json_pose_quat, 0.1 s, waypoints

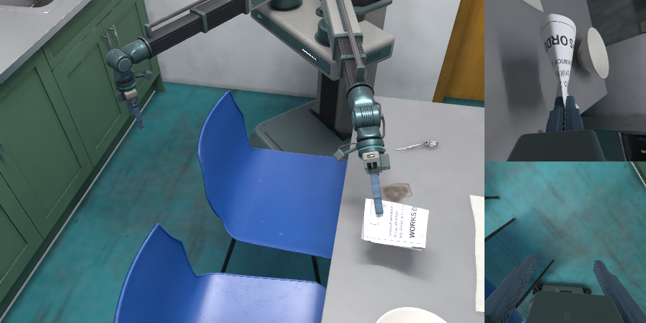R 814 32 741, 0 0 -100, 0 -100 0, 80. L 449 869 856, 39 76 -52, 49 30 82, 2. Camera 1038 1354 1756, -30 -64 -71, -87 49 -7
{"right": {"position": [0.814, 0.032, 0.741], "rotation": [0.001, 1.000, 0.000, -0.001], "gripper": 0.080}, "left": {"position": [0.449, 0.869, 0.856], "rotation": [0.041, 0.330, 0.806, 0.490], "gripper": 0.002}}

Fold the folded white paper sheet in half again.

{"right": {"position": [0.814, 0.031, 0.741], "rotation": [0.000, 1.000, 0.000, -0.001]}, "left": {"position": [0.445, 0.867, 0.833], "rotation": [0.006, 0.356, 0.825, 0.438], "gripper": 0.003}}
